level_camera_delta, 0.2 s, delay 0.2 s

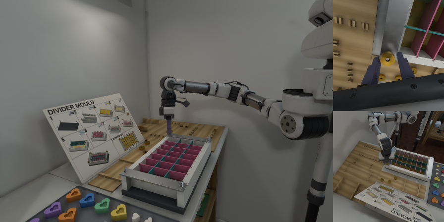R 5 301 834, 0 100 0, 0 0 -100, 36. Base. Camera 397, -1 24 97, 100 3 0

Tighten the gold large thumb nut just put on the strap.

R500500500500506500500 B500500500
